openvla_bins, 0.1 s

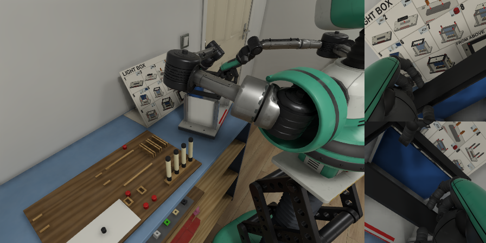R 218 -186 1042, 5 78 62, -91 -23 35, 18, tips 17 24 106, 17 68 108, 7 45 63, -10 43 56, -22 42 51. L 48 -170 1017, 2 78 63, 91 24 -34, 18, tips 17 -24 107, 18 -69 108, 6 -45 63, -10 -43 56, -22 -42 50. Base. Camera 1554, -1 -80 -60

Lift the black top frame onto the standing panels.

128 128 128 128 128 128 8 128 128 128 128 128 128 128 128 128 128 128 128 128 128 128 128 129 129 128 128 128 9 128 128 128 128 128 128 128 128 128 128 128 128 128 128 128 128 128 128
